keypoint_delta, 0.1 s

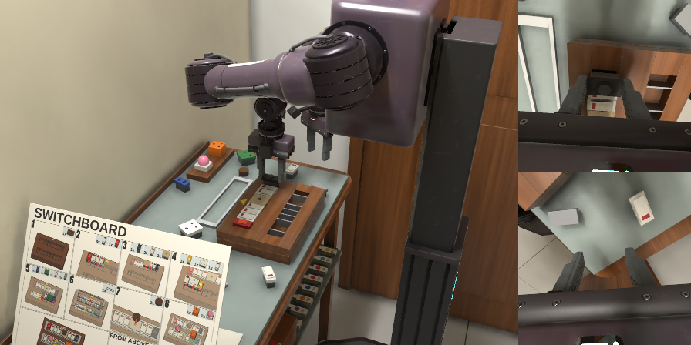R 158 819 1409, 0 100 0, -57 0 82, 53. L 24 832 1306, 1 100 0, 92 -1 -39, 44. Base. Camera 935, -1 53 85, 100 1 0

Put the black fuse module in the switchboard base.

L501501501490501504508500496
